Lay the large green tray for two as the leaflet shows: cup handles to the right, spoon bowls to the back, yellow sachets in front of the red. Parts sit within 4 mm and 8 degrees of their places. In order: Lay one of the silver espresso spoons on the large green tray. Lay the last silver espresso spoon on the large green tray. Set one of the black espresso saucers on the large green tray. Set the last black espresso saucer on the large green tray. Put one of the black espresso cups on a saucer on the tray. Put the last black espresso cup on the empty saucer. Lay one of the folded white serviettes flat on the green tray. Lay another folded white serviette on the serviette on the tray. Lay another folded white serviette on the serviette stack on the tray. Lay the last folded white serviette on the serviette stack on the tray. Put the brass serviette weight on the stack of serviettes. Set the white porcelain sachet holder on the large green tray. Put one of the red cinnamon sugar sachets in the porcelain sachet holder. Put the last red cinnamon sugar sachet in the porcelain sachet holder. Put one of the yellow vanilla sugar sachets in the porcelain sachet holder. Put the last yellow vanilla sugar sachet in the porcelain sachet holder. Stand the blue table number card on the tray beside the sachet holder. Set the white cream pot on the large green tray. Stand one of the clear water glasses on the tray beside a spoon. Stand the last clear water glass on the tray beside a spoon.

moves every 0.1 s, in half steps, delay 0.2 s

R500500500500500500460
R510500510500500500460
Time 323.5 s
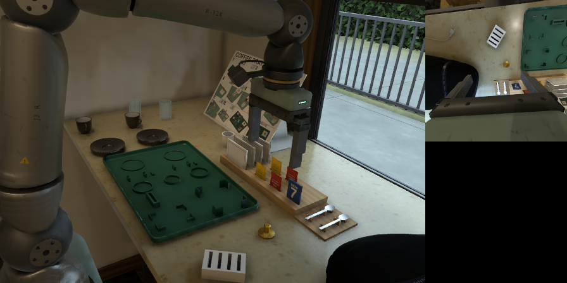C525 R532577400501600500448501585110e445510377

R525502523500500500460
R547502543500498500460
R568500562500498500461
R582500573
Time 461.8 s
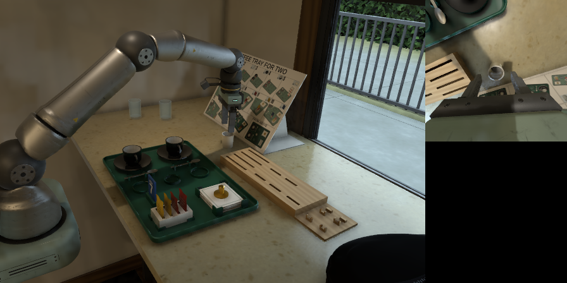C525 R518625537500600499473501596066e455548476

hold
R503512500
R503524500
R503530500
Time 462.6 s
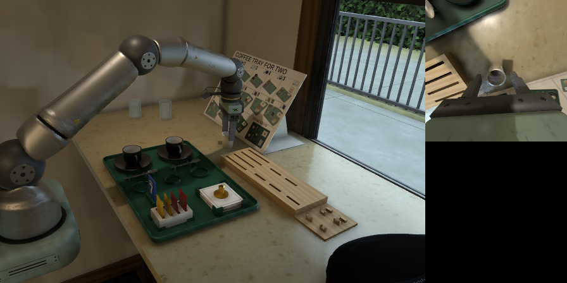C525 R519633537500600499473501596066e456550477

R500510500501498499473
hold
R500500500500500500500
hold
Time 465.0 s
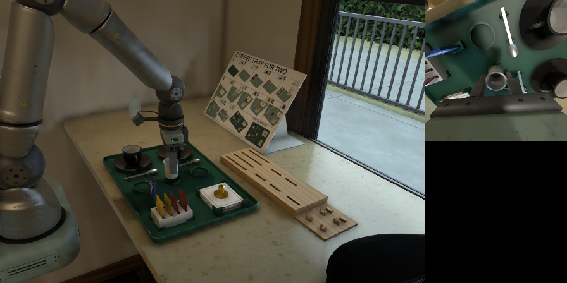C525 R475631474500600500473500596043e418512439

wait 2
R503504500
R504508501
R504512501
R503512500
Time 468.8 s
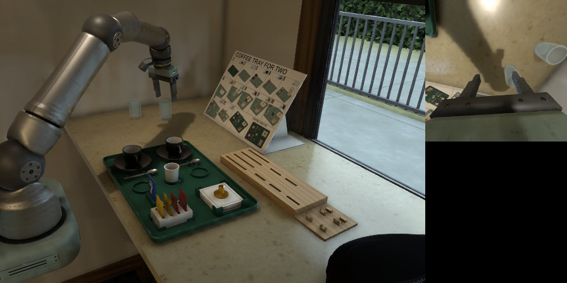C525 R459615587508599512416500555072e431547495

R497520528503496500500
R500514511501498499500
hold
hold
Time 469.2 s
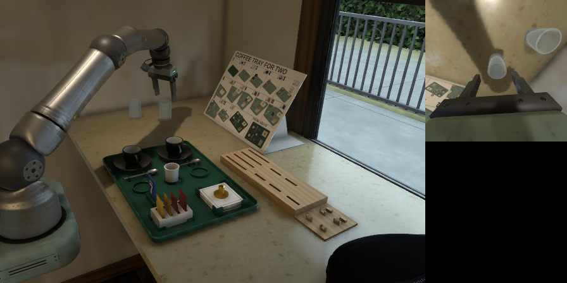C525 R457618597508599514413500549072e430555502

hold
hold
R500512500
R500524503503500500500
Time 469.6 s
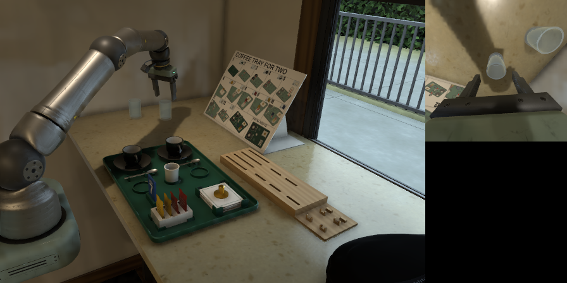C525 R457619598509599514413501549072e430556502

R500532503
R500532500
R500532500
R500532500
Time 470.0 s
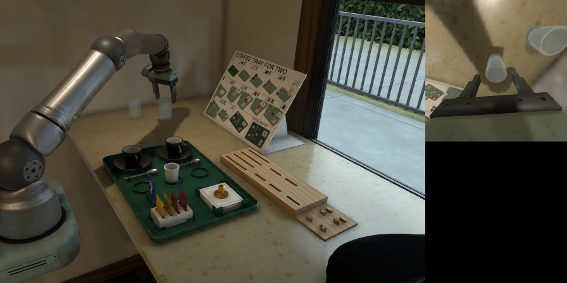C525 R457623598509598516413500549072e430556502

R500522500
R500510500500500500473
hold
hold
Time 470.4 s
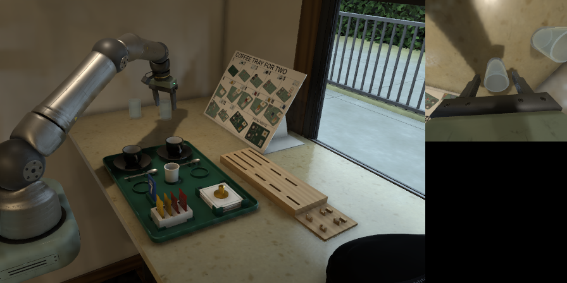C525 R457630598509598516413500549072e431557503

hold
R500496500
R500478500500500500494
R501452496
R505426479
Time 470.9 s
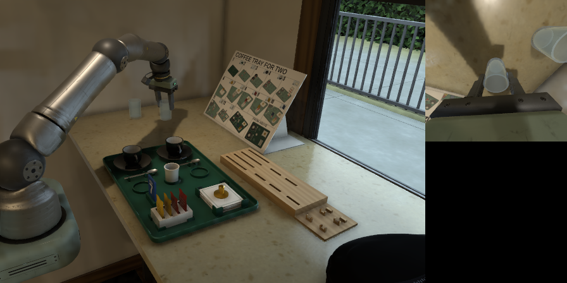C525 R457630598509598515413500549049e431557503

R513414456
R525424425
R535448402e518418413
R540470389
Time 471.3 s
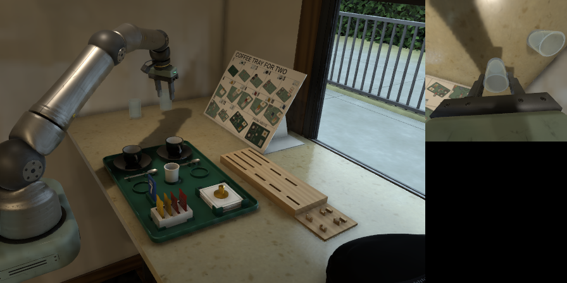C525 R459616594509598516413500549049e430549497

R540486386
R540498386
R541502385
R543500383
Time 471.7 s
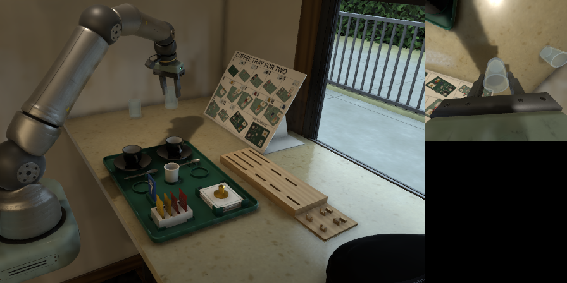C525 R467608570509598516413500549049e433532477

R541498382
R539498382
R537500383497500500500
R539500382
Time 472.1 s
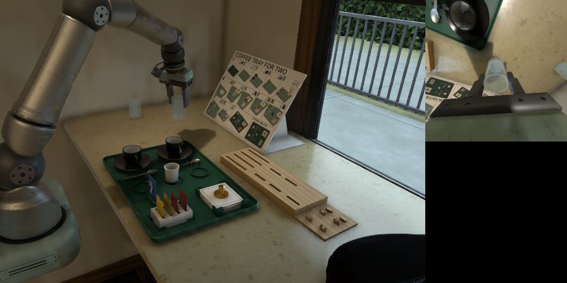C525 R477608541509598516413500549049e430520455

R540500380
R541500382
R543504386
R543518389
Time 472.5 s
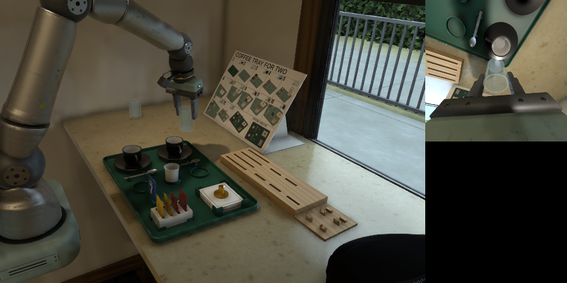C525 R485608518509598515413501549049e425515445

R538536396
R528554423
R516566451
R507558476
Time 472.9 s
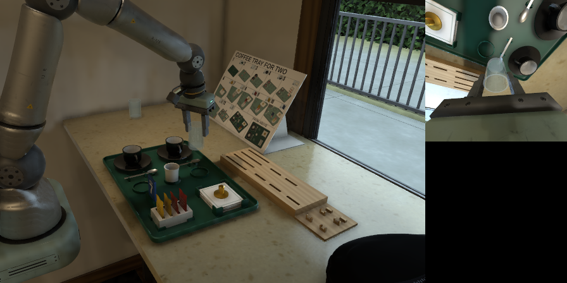C525 R494613493509598515413501549049e423513437

R502538493
R500518500
hold
hold
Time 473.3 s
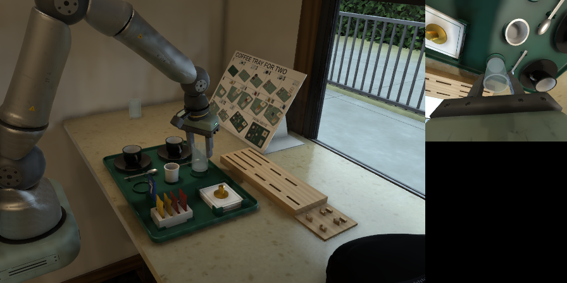C525 R496625486509598515413501549049e429515437

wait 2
R499504501
R497508500
R497512500
R499512499
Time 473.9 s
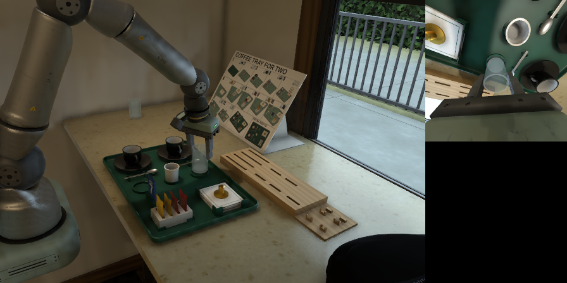C525 R496626486509598515413501549049e429516437

R500512500
R500508500
R500504500
hold
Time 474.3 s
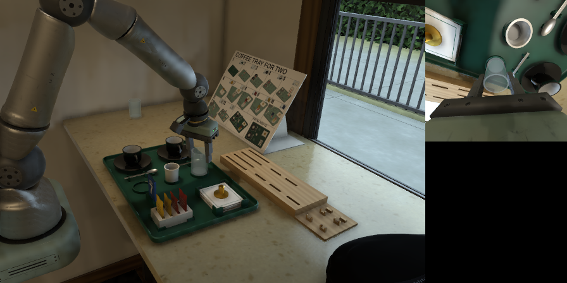C525 R496629486509598515413501549049e431516438

hold
R500500500500500500515
R500500500500500500512
hold
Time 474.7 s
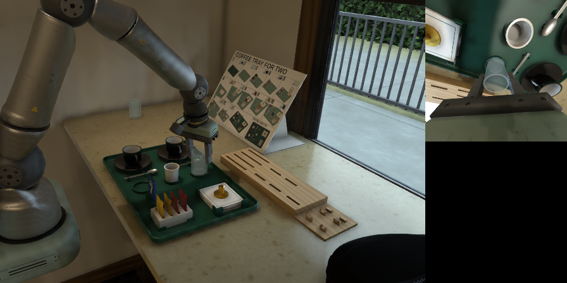C525 R496629486509598515413501549050e431516438

hold
R500490500
R499470501
R497454503
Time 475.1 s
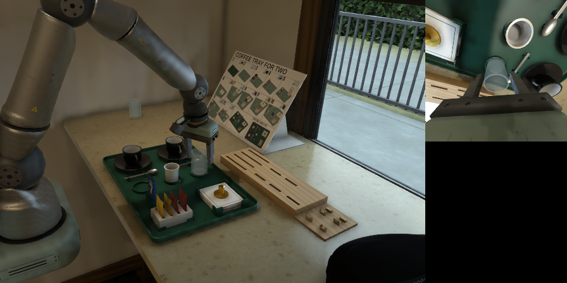C525 R496628486509598515413501549061e430516437

R494450506
R485456525499500501500
R469468555497500503500
R454478579497500503511
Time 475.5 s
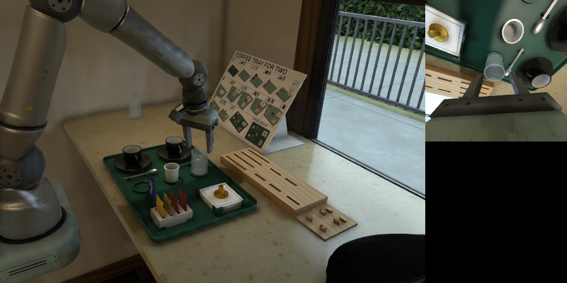C525 R494618489509598515413501549061e425514437

R442486595496500501500
R435494602496500501500
R433500601497500503500e511510534
R433502598497500503500
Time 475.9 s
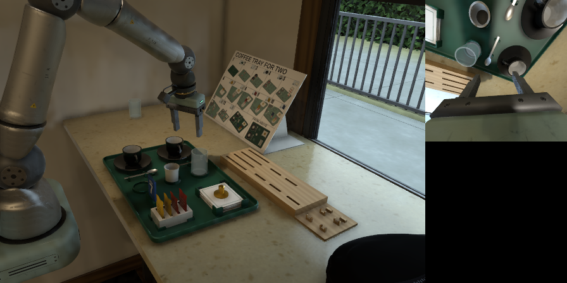C525 R482614509508599512413501549072e423514444

R433500601497500503500
R432498605497500503500
R433498604496500501500
R433500604496500501500
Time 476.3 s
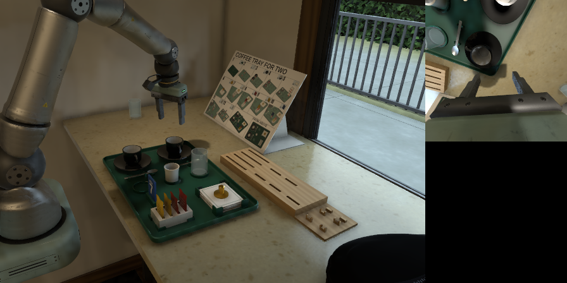C525 R469614529506599509413501549072e425516450

R433502604497500503500
R436502604497500503500
R438502605497498503500
R436504607497498503500
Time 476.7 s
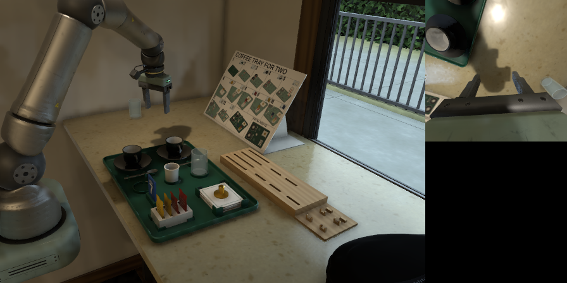C525 R454614552504600506413501549072e427523465

R435502605497500503500
R436502604497500503500
R438502605497500503500
R441506597497500503500
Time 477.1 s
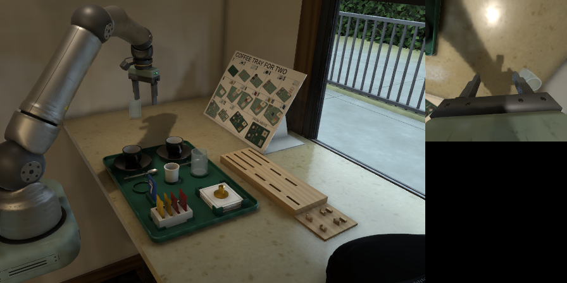C525 R438615578502600502413501549072e425538489

R446512583
R461514557499500501500
R478518532
R491516514
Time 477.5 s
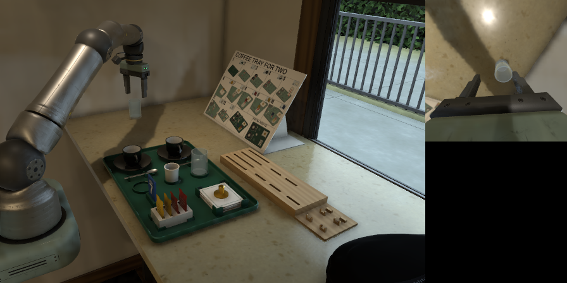C525 R426617596500600500413500549072e419555506

R497508506
hold
hold
hold
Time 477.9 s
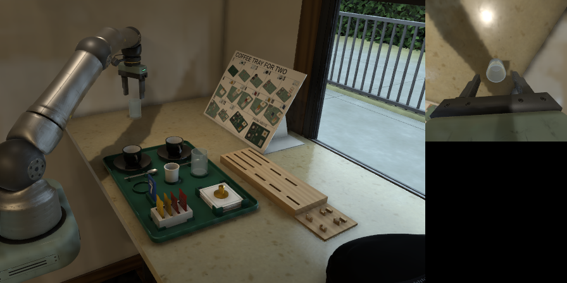C525 R425619598500600500413500549072e418558508

R500510500
R500522500500500497500
R501530499
R500534500500500500500
R501534499
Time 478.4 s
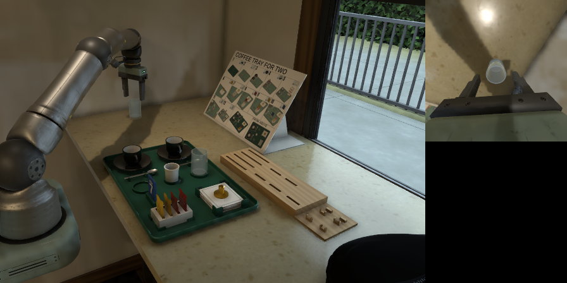C525 R425622598501600500413501549072e418558508

R499532499
R499520499
R500512500500500500473
hold
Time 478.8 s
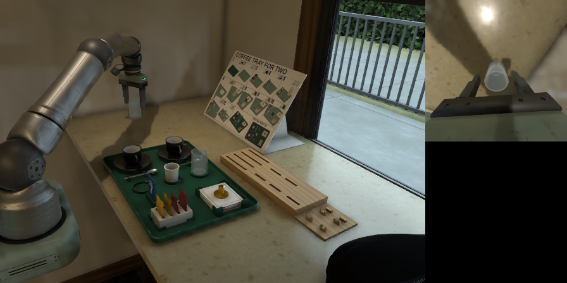C525 R425629598501600500413501549072e419559508

hold
R500500500500500500494
R500496500
R500478500
R500452494
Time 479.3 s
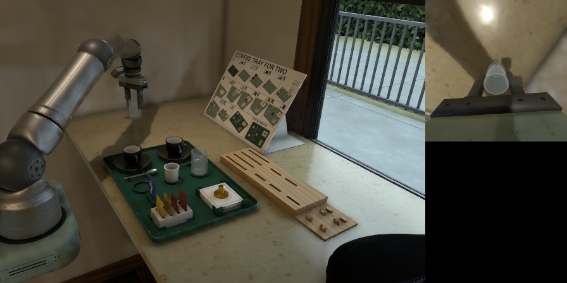C525 R425630598501600500413501549049e419559508

R505426473
R513410448e516426445
R521424415e524406418
R526450391
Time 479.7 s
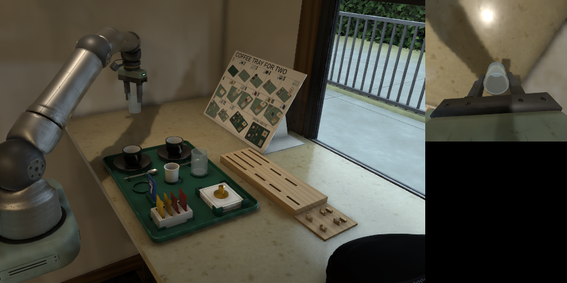C525 R425621595501600500413501549049e419554505

R529474380
R529490377
R527498376
R526498374
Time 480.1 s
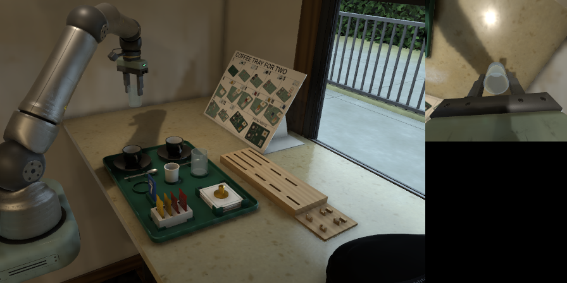C525 R432609570501600500413501549049e422528479

R527498373
R529496375
R531496377
R531496380
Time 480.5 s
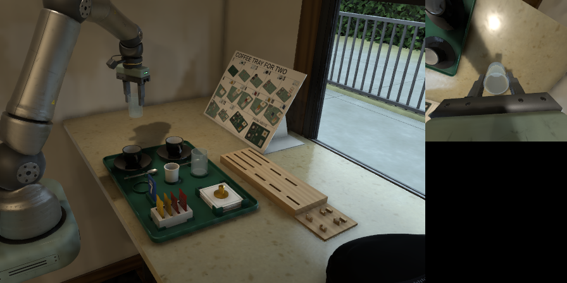C525 R437609545501600500413501549049e419518462

R529498377
R527502376
R526504377
R527502382
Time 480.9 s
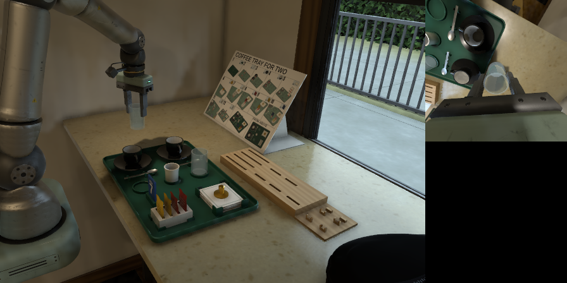C525 R443608518501600500413501549049e408511444

R527502379
R529504377499500501500
R530516379
R530532387
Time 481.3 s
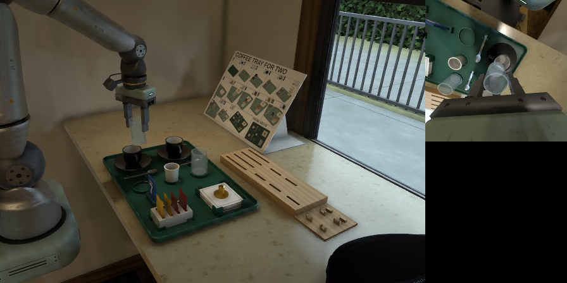C525 R449609491501600500413501549049e395508432

R525550414
R518562441
R510556470
R503540489
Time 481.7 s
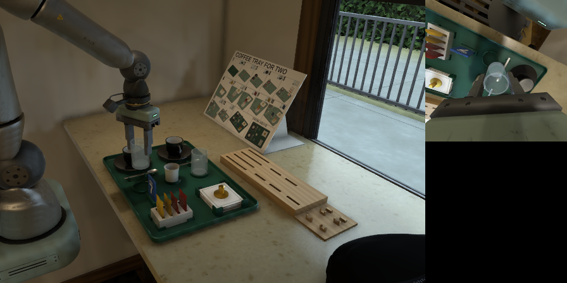C525 R455616467500600500413500549049e390508428

R500520497
hold
hold
hold
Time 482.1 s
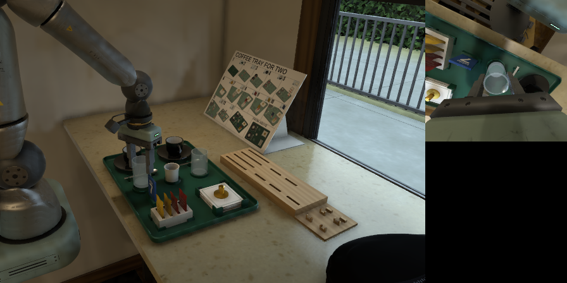C525 R456625463500600500413500549049e396508430

hold
R501504499
R500510497
R500512497
R501512499
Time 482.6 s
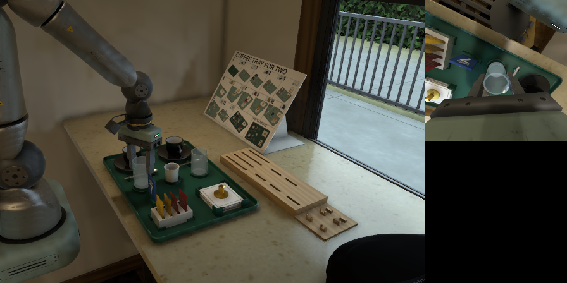C525 R456626462500600500413500549049e396508430

R500512500
R499508499
R499504499
hold
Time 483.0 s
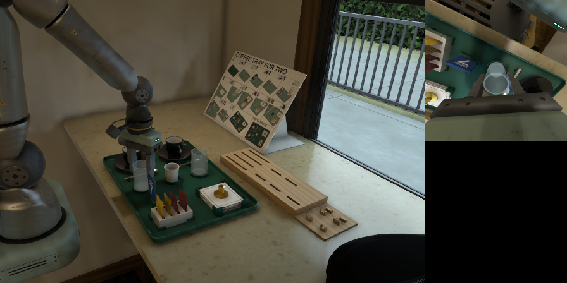C525 R456629462500600500413500549049e398508431

hold
R500500500499500499514
R500500500499500499512
R500500500500500500500
hold
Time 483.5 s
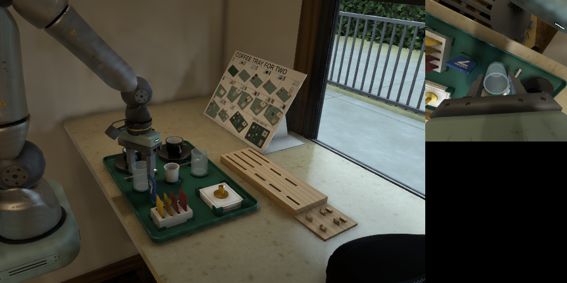C525 R456629462501600499413501549063e398508431

R500490500
R499472501
R499454501
R499442499
